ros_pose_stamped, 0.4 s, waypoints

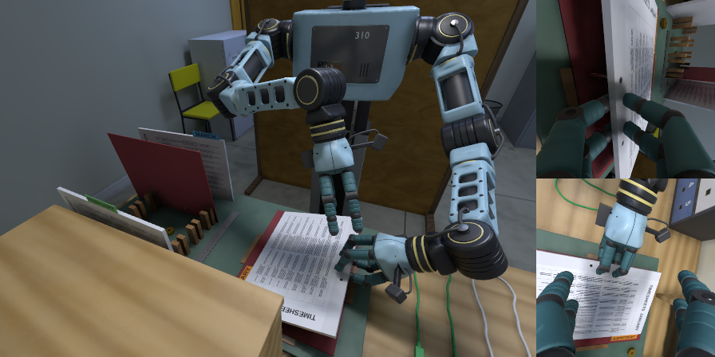R 549 66 196, 32 32 -89, 92 11 37, 112, tips 19 -66 132, 19 66 131, -19 66 131, -19 -66 131. L 556 83 66, -9 -81 -58, -7 -58 81, 0, tips 19 3 129, 19 -13 132, -19 -12 132, -19 4 128. Base. Camera 918 70 519, -76 -31 -57, -34 94 -5
right_pose: {position: {x: 0.5492, y: 0.0660, z: 0.1957}, orientation: {x: 0.626, y: 0.744, z: 0.232, w: 0.022}}
right_gripper: {position: 0.1117}
right_thumb: {thumb_x: 0.0185, thumb_y: -0.0661, thumb_z: 0.1316}
right_index: {index_x: 0.0186, index_y: 0.0662, index_z: 0.1312}
right_middle: {middle_x: -0.0186, middle_y: 0.0661, middle_z: 0.1312}
right_ring: {ring_x: -0.0186, ring_y: -0.0662, ring_z: 0.1309}
left_pose: {position: {x: 0.5560, y: 0.0835, z: 0.0663}, orientation: {x: 0.889, y: -0.051, z: -0.024, w: 0.455}}
left_gripper: {position: 0.0000}
left_thumb: {thumb_x: 0.0188, thumb_y: 0.0033, thumb_z: 0.1293}
left_index: {index_x: 0.0186, index_y: -0.0127, index_z: 0.1320}
left_middle: {middle_x: -0.0186, middle_y: -0.0123, middle_z: 0.1319}
left_ring: {ring_x: -0.0186, ring_y: 0.0036, ring_z: 0.1285}
base: {forward: 0.0000, left: 0.0000, turn_left: 0.000}

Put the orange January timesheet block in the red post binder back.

right_pose: {position: {x: 0.5490, y: 0.0659, z: 0.1958}, orientation: {x: 0.626, y: 0.744, z: 0.233, w: 0.022}}
right_index: {index_x: 0.0186, index_y: 0.0657, index_z: 0.1310}
right_middle: {middle_x: -0.0186, middle_y: 0.0660, middle_z: 0.1313}
left_pose: {position: {x: 0.5551, y: 0.0808, z: 0.0613}, orientation: {x: 0.890, y: -0.039, z: -0.021, w: 0.453}}
left_thumb: {thumb_x: 0.0187, thumb_y: -0.0186, thumb_z: 0.1174}
left_index: {index_x: 0.0186, index_y: 0.0314, index_z: 0.0950}
left_middle: {middle_x: -0.0186, middle_y: 0.0307, middle_z: 0.0959}
left_ring: {ring_x: -0.0186, ring_y: -0.0275, ring_z: 0.1054}
